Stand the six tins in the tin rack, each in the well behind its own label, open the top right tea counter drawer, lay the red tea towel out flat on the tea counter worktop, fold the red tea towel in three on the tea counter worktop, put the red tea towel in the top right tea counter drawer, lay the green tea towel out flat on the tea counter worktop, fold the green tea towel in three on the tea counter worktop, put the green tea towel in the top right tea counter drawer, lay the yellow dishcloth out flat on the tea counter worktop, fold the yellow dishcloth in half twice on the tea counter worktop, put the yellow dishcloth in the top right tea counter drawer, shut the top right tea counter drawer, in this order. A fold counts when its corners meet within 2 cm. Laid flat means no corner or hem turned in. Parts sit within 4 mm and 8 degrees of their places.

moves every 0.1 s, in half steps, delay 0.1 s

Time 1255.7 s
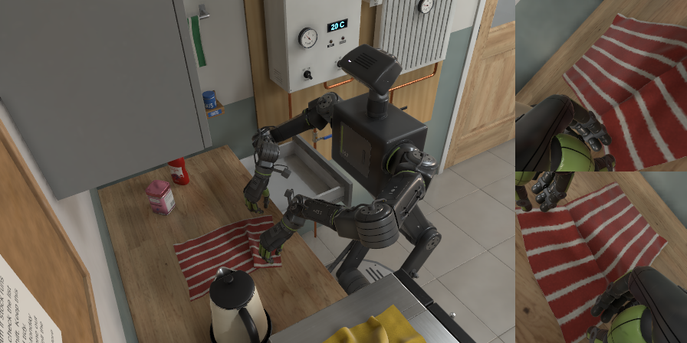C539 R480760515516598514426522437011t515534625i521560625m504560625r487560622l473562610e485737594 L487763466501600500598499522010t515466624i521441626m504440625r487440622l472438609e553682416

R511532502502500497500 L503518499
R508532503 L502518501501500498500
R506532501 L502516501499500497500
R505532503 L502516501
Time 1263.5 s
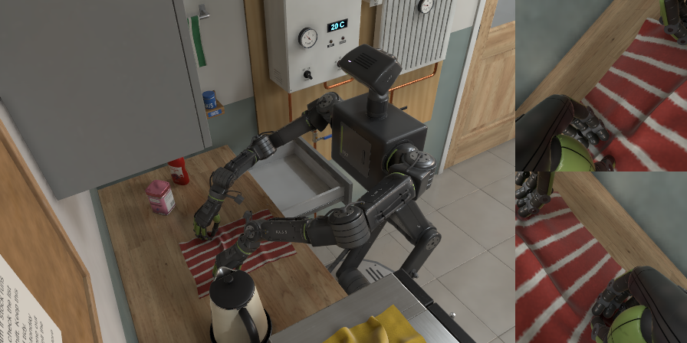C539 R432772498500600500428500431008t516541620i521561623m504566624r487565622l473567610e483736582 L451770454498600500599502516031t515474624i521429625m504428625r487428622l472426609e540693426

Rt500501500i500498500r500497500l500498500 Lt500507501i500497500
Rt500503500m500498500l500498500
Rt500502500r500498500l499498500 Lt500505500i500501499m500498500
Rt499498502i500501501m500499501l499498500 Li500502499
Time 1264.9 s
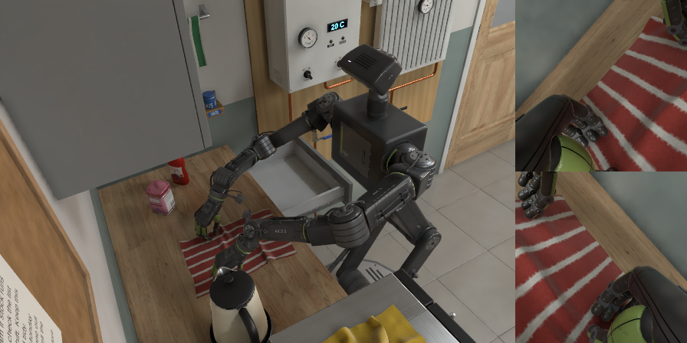C539 R432771498499600499428499431017t515533624i521564625m504565625r487564622l473565610e483737583 L450770454499600500599501516038t515480625i521428625m504427626r487427622l472425609e539693426

Rt500488501i500505500m500506500r500505500l500506500 Lt501502500
R503500502499500502500t500481500i500510500m500510500r500511500l500512499
R503500502499500502500t499483499 Lt500502500
Rt499486499 Lt500502500
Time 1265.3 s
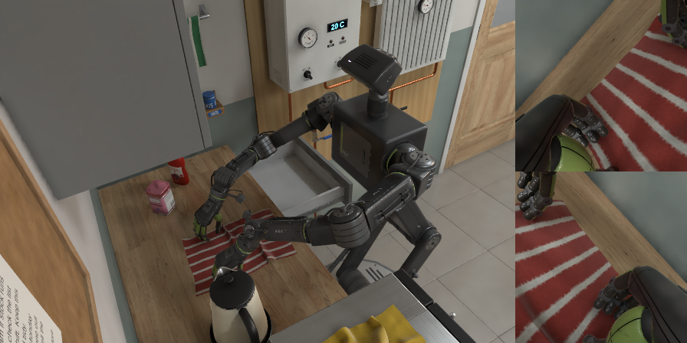C539 R432771498498600497428497431042t516518624i521574625m504575625r487575622l473577609e483737584 L451770454499600500599501516037t515480625i521428625m504428626r487427622l472425609e540693426

R503502502499500502500t498491499m500501500
Rt498498500i500499500r500496500l500496500
Rt499512500i500494499m500497499r500494500l500494500 Lt500501500
Rt500524498i500489499m500494499 Lm500500499
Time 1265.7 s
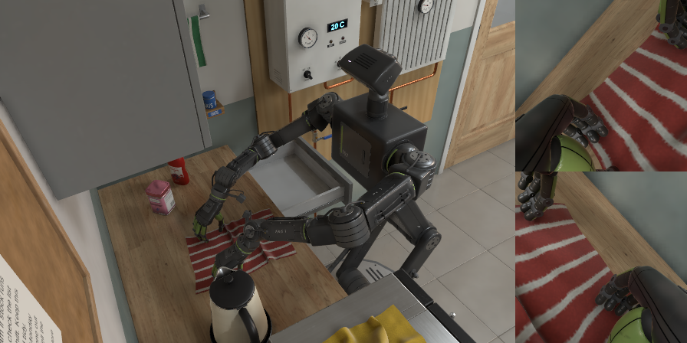C539 R432771498497600497428496431051t516511623i521577625m504578625r487576622l473578609e483738584 L451770454499600500599501516037t515480624i521428625m504428626r487427622l472425609e540693426

Rt502532493i499485497m500492498 L503504499499500502500
Rt501520496i500490498m500493499r500496500l499496500 L503504499500500504500t500501500
R500500500t499483503i500512501m500506501r500506500l500506500 Lt499500500
R503498499m500508502l500506500 L503498499500500500500t500495499i500503499r500506500l500506500
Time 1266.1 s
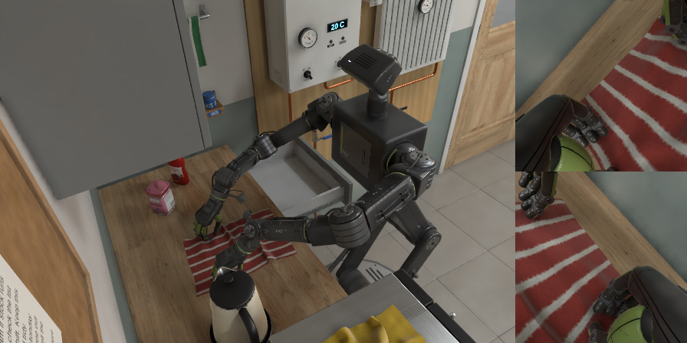C539 R432772498497600497428496431011t517540619i521562623m504569623r487571622l472573609e484738584 L451770454497600500599503516037t515480624i521428625m504428625r487427622l472425609e540693426

Ri500512502l500506500 Lt501490499i500505499m500502500
Rt499487502 Lt501486498i500507499m500503500
Rt499490501 Lm500503500l500502500
Rt499491501 Lt500492498i500505499m500504499r500503500l500503500
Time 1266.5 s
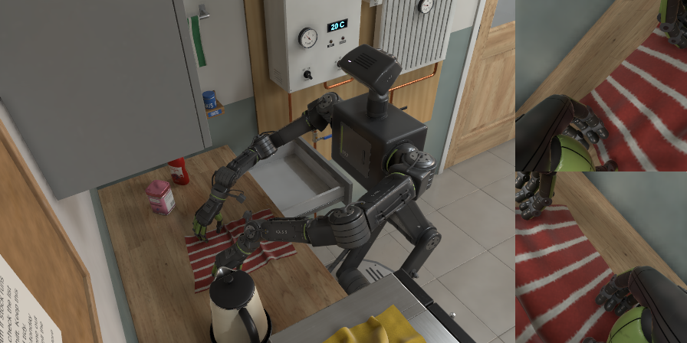C539 R432771498497600497428495431045t515518624i521578625m504577625r487578622l473580609e483737584 L451770454498600500599502516022t516469623i521434624m504430625r487433622l472431609e540693426

Rt500493500 Lt499511502i500494501m500498501r500498500l500497500
R503504502 Li500492501m500496501r500494500l500494500
hold
Ll500497500
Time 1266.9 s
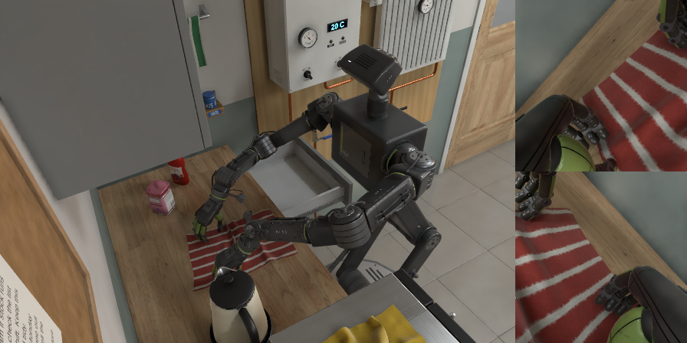C539 R432771498497600497428496431050t515513624i521578625m504577625r487578622l473580609e483737584 L451770454498600500599502516032t515476624i521429625m504429625r487430622l472428609e540693426

Rt500498501 Lt500503500
Rt500499501
Lt500502500
Rt500499500
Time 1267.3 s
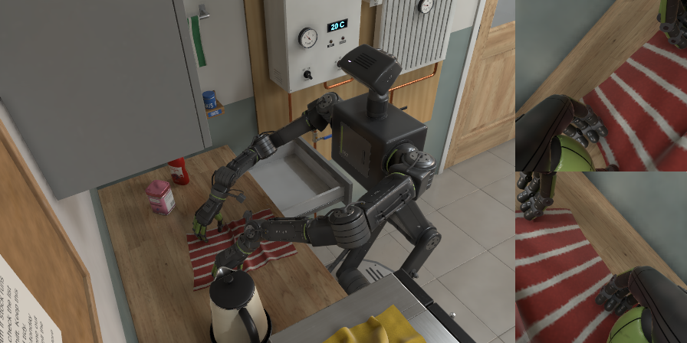C539 R432771498497600497428496431049t515513625i521578625m504577625r487578622l473580609e483737584 L451770454498600500599502516036t515479624i521428625m504428625r487428622l472426609e540693426

Rt500500499
Rt500501500 L502500501t499500500
Rt500501500 Lt500499500
R498504499 L502500501
R490504496t500502500
R485504493500500500500
R483506494t500503500
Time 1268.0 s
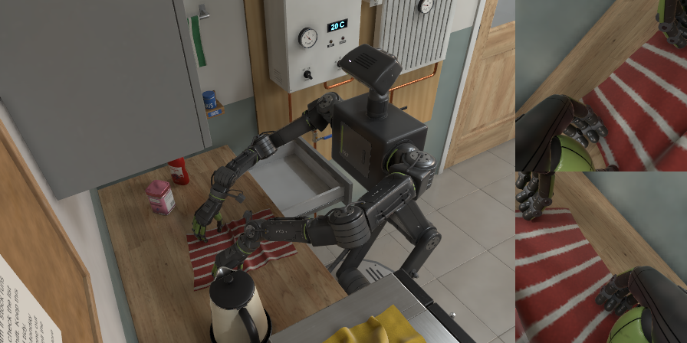C539 R431771498497600497428496431049t515513625i521578625m504577625r487578622l473580609e483737582 L451770454498600499599502516036t515478624i521428625m504428625r487428622l472426609e540693426

R484506495t500504500
R484506495
R485506493t500504500
R485506493
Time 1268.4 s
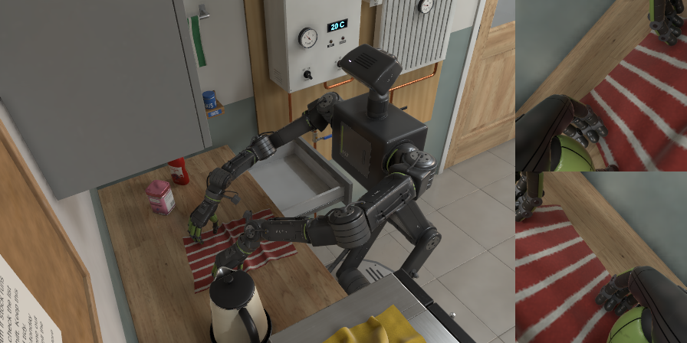C539 R427771496498600497428496431048t515514625i521578625m504577625r487578622l473580609e482736580 L451770454498600500599502516035t515478624i521428625m504428625r487428622l472426609e540693426

R484506495t499504500
R484506495
R490506496
hold
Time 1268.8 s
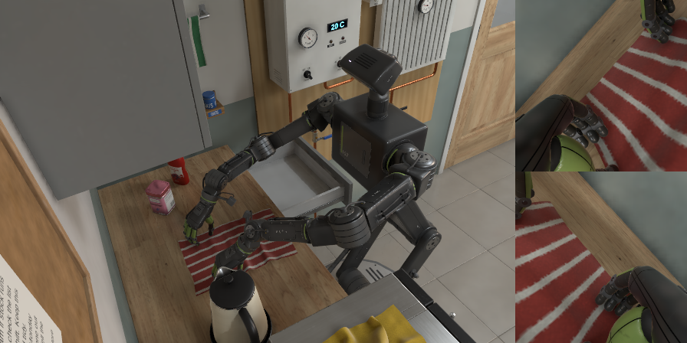C539 R423771495498600497428496431047t515516625i521578625m504577625r487578622l473580609e481734577 L451770454498600500599502516035t515478624i521428625m504428625r487428622l472426609e540693426

R501494503 L502494501
R501482503 L502486501
R502476501500500500500t500501500 L502480501t500501500
R504478500t500498500 L504478500
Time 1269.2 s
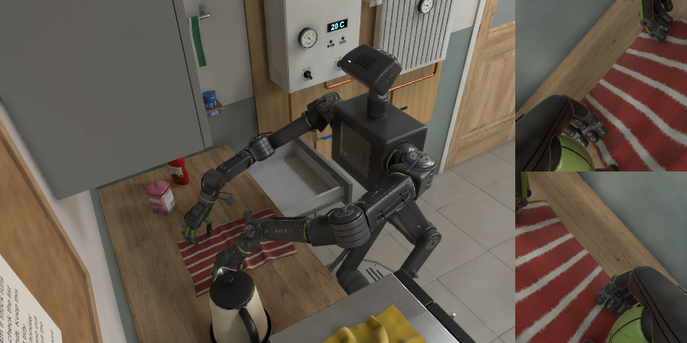C539 R423769495498600497428497431045t515518625i521578625m504577625r487578622l473580609e481733577 L450768454498600499599502516035t515478624i521428625m504428625r487428622l472426609e540692426

R510486504 L504484500
R514494508 L503488499t500503500i500497500m500497500r500497500l500497500
R517498515 L501494503
R522498518501500498500 L501496506t500503500i500496500m500496500r500496500l500496500
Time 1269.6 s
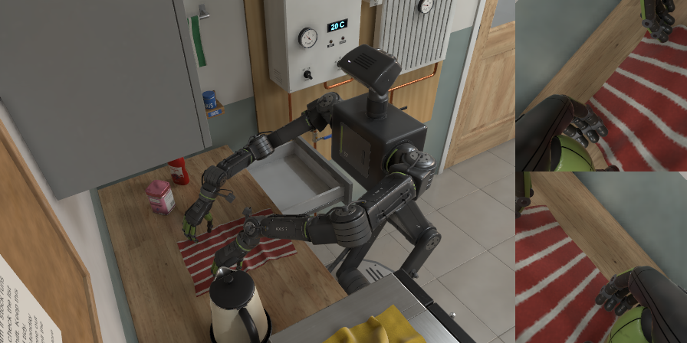C539 R425767496498600498428497431046t515516625i521578625m504577625r487578622l473580609e481734579 L451766454498600500599502516039t515480624i521426625m504426625r487426622l472424609e540691425

R528500522 L501500510t500503500i500497500m500497500r500496500l500496500
R532500525 L500500512499500502500t500503500
R524500518 L501500510
hold
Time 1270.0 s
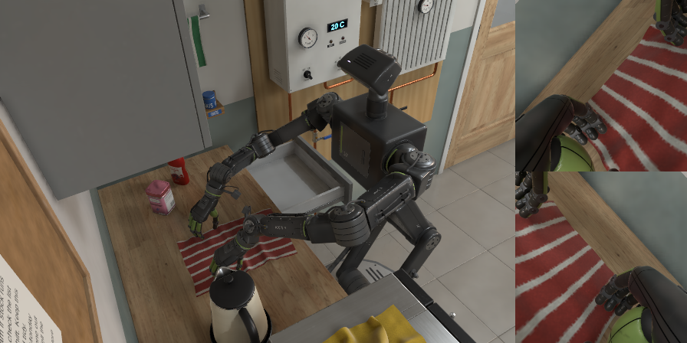C539 R430768501498600498428497431046t515516625i521578625m504577625r487578622l473580609e483736585 L450766456497600499599503516046t515483624i521423625m504423625r487422622l472420609e540691426

L502498501
hold
hold
hold
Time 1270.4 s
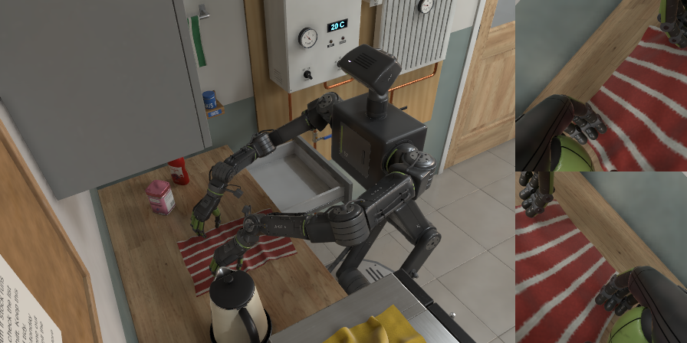C539 R430768501499600498428498431046t515516625i521578626m504577625r487578622l473580609e483736585 L450766456497600499599503516046t515484624i521423625m504423625r487422622l472420609e540691426

R503502502 L504502500
R504506500502500501500 L506506501
R504508500 L506510501
R504508500 L506510501
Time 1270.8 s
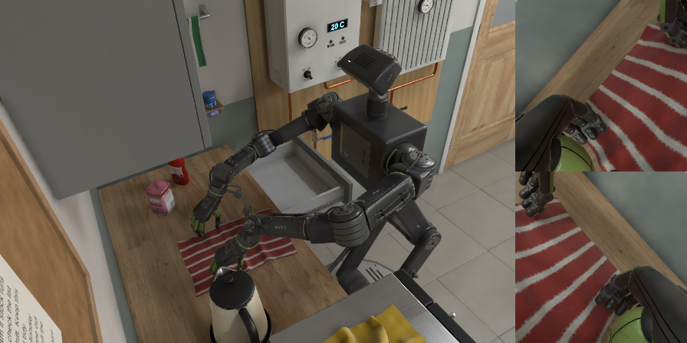C539 R431769501498600499428498431046t515516625i521578625m504577625r487578622l473580609e483736585 L450767456497600499599503516046t515484624i521423625m504423625r487422622l472420609e540692426

R504508500 L506510501
R504508500 L506510501
L504506500502498501500
L504500500
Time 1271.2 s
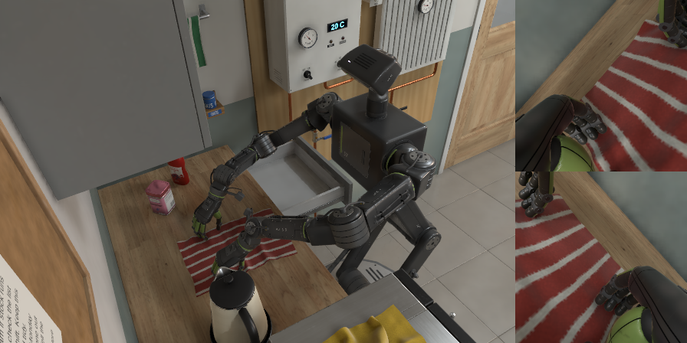C539 R431771501498600499428498431046t514516625i521578625m504577625r487578622l473580609e483737585 L451769456497600500599503517046t515484624i521423625m504423625r487422622l472420609e540693426

L504498500500500500500
Rt501499500 L502498501
hold
Lt501500500
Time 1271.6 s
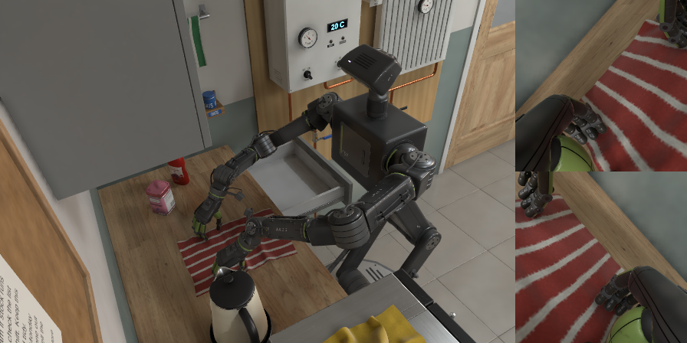C539 R431771501498600499428498431047t515516624i521578625m504577625r487578622l473580609e483737585 L451769457497600500599503517046t515484624i521423625m504423625r487422622l472420609e540693426

R503500499 L503500499
R503502499 L503502499
R503504499 L503504499
Rt501500500r500496500l500496500 Lr500504500l500504500
Rt501508499i500496499m500498499r500494500l500494500 L502506501t500492500i500504500m500502500r500506500l500506500
R502506501t501503500i500497500m500498500r500498500l500499500 Lt500498500i500502500r500502500l500502500
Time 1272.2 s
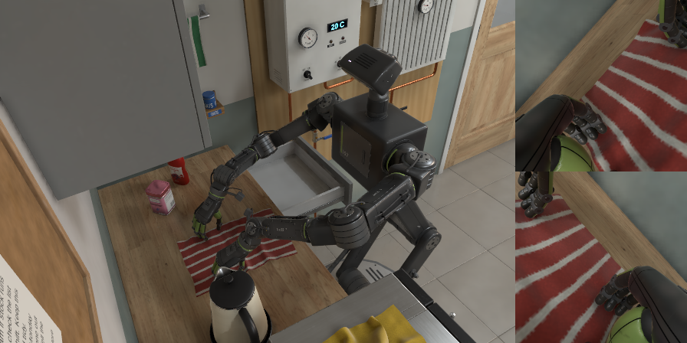C539 R431771501498600499428498431047t515516624i521577625m504577625r487576622l473578609e483737585 L451770457497600500599503517046t515484624i521423625m504423625r487424622l472422609e540694426

Rt501511499i500494500m500497500r500497500l500497500 Lt501488498i500505499m500504499r500503500l501503500
Rt500502500i500498500m500497500r500499500l500499500 Lt501497500i500502500m500503500r500501500l501501500
Rt501510499i500495500r500496500l500496500 Lt501493500i500503500m500502500r500504500l500504500
Rt502519496i500490498m500494499r500495500l500496500 Lt500503501i500498501m500499500r500501500l500501500
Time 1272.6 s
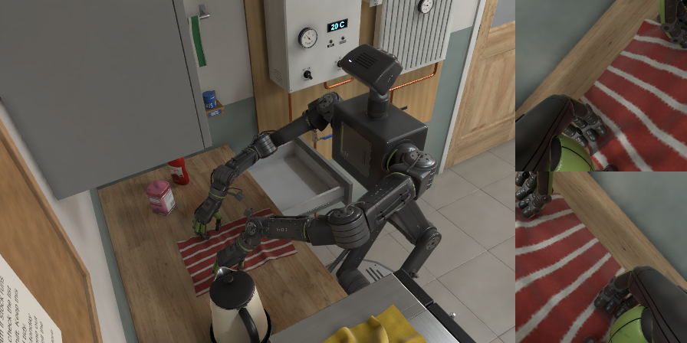C539 R431771501498600499428498431036t515522624i521572625m504574625r487573622l473575609e483737585 L451770457497600500599503517035t515477623i521427625m504427625r487427622l473426609e539694426

Rt502524493i500488497m500493498l500496500 Lt501492499i500504500m500502500r500504500l500503500
Rt501517495i500490498m500493499r500495500l500495500 L503506499t502483496i500509498m500506499l500503500
R503502499t500504500i500496500r500495500l500495500 Lt503473492i500515497m500509498l500503500
Rt499495503i500500501m500498501r500495500l500495500 Lt502478493i500512497m500508498r500503500l500504500
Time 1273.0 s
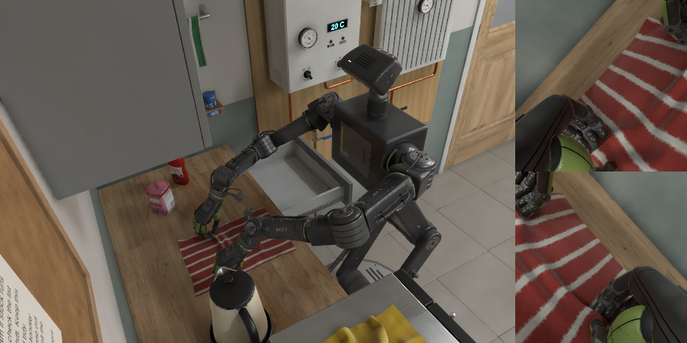C539 R431772501498600499428498431003t517545618i521560623m504566623r487567622l473569609e484738585 L451770457497600500599503517018t516465621i521434624m504431624r487432622l472429609e539694426

R504502500t499492503i500502501m500499501r500496500l500495500 Lt500493498i500506499r500505500l500505500
R503504502t499493503m500499501r500496500l500496500 L503502499t499504503i500501501m500502501r500506500l500505500
Rt499494502i500503501 L503504499t499507503i500500501r500505500l500504500
Rt500494502m500500501 Lt499508503i500499501l500504500
